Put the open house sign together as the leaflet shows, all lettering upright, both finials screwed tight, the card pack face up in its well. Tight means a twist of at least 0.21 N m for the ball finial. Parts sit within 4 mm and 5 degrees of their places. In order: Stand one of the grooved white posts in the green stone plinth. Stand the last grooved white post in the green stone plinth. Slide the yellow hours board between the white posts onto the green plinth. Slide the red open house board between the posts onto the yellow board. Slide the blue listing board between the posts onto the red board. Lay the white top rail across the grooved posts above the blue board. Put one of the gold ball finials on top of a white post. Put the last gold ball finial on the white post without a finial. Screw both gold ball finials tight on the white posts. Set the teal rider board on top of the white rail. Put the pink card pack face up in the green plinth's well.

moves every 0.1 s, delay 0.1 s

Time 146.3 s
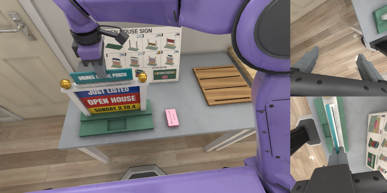C556 R463582326499600500487500599005e536517285 L356573323500600500586500449094e369555249 E494556

R500508500
R500507500
hold
R501502500
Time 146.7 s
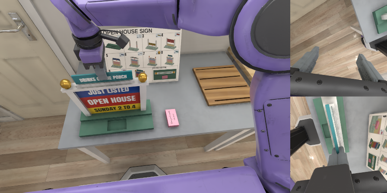C556 R463585326499600500487500599005e536518286 L356573323500600500586500449094e370555249 E494556

hold
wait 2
R500502500500500500527
hold
hold
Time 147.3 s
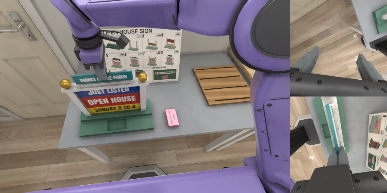C556 R463585326500600500487500599022e536518286 L356573323500600500586500449094e369555249 E494556

hold
R500495499
R501487499
R503479500
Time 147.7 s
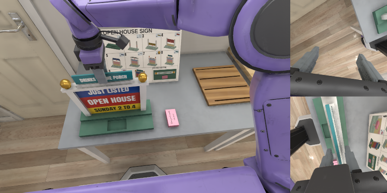C556 R463585326500600500487500599032e536518286 L356573323500600500586500449094e370555249 E494556

R508476501
R519484501500500501540
R533497502500501501540e530487496
R547510504500500501540e541486497
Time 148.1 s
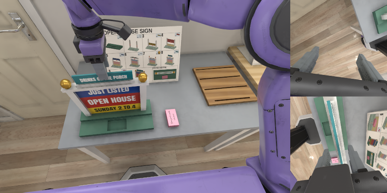C556 R466578327499600501487499599061e538516285 L356573323500600500586500449094e370555249 E494556

R557519505500500501522e548488498 L501499500
R563522506e552492498
R565522506e551495497
R564522506e549497496
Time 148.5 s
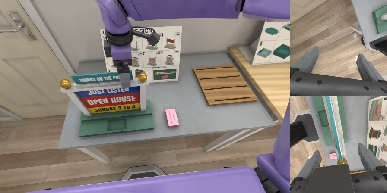C556 R485584328497600501488499599094e553512284 L356573323500600500586500449094e369555249 E494556

R562526504499500500500
R557533500499500502500
R552541496499500504500
R546548491499501505500
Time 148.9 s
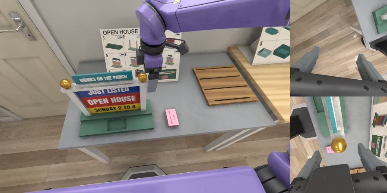C556 R505593330496600500488499599094e570512283 L356573323500600500586500449094e370555249 E494556

R540553488499501506500
R536555486499500507500
R533556485499500508500
R532557485499500508500e531520504
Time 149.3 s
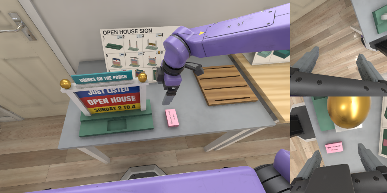C556 R518611326488599499488499599094e584516284 L356573323500600500586500449094e369555249 E494556

R531558484499500508500e528521505
R529556485499500508500e524522507
R524552487499501507500
R518544490
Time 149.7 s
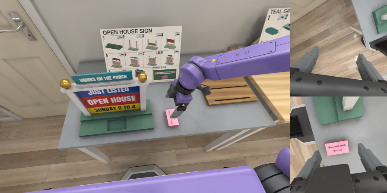C556 R528630322479598498488500599094e594524286 L356573323500600500586500449094e369555249 E494556

R510534494
R504522498500500501500
hold
hold
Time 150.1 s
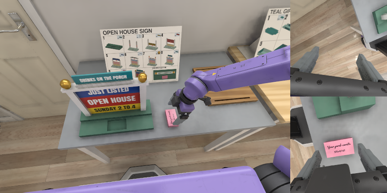C556 R532641320476597497489500599094e596529289 L356573322500600500586500449094e369555249 E494556

hold
hold
R501506500
R500513500
R501520500
